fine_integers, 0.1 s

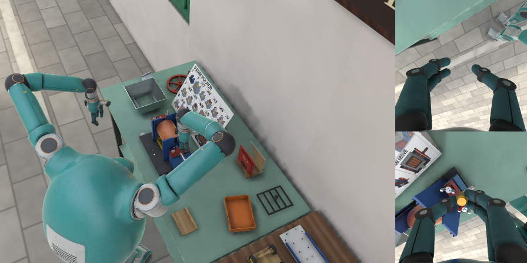R 459 -136 189, 8 3 -100, -92 -39 -8, 12, tips 0 -16 146, 12 14 147, -12 13 146. L 402 341 169, 0 0 -100, -90 -43 0, 39, tips 0 29 145, 12 -28 147, -12 -28 147. Base. Camera -465 -634 1581, 57 27 -77, 47 -88 4
45871,-13622,18904,-25622,16965,-774,1223,0,-1584,14552,1152,1376,14737,-1151,1322,14635,40203,34062,16852,26587,-16736,58,3931,0,2851,14495,1152,-2788,14686,-1151,-2791,14654,0,0,0

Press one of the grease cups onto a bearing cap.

45681,-10430,17305,-25751,16588,-774,0,0,-773,14249,1152,462,14427,-1152,802,14450,40210,34060,16873,26583,-16738,69,3975,0,2881,14502,1151,-2840,14674,-1152,-2814,14644,-2,6,2
